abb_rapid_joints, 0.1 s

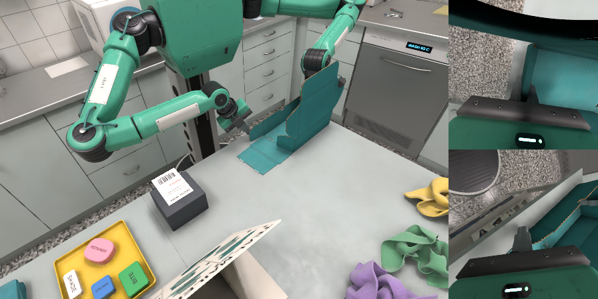R joints 61 43 -83 130 -118 63 -80, 416 -39 38, 11 49 -87, 22 84 50, 0. L joints 76 54 -94 122 -111 81 -102, 477 229 22, 9 2 -100, 13 -99 -1, 9. Torso joints 652. Camera 997 -460 625, -64 35 -68, 55 83 -10
T_ROB_R: MoveAbsJ [61.4,42.7,-83.3,129.5,-118.3,63.3,-80.2], vmax, fine, tool0;
T_ROB_R: g_MoveTo 0.0;
T_ROB_L: MoveAbsJ [76.1,54.0,-94.2,122.5,-110.6,80.7,-101.7], vmax, fine, tool0;
T_ROB_L: g_MoveTo 9.0;
Set_torso [651.7];

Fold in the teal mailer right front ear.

T_ROB_R: MoveAbsJ [62.2,42.3,-83.0,127.8,-116.4,63.5,-81.6], vmax, fine, tool0;
T_ROB_L: MoveAbsJ [75.2,53.7,-94.8,121.7,-111.3,79.9,-101.7], vmax, fine, tool0;
T_ROB_L: g_MoveTo 4.1;
Set_torso [650.8];
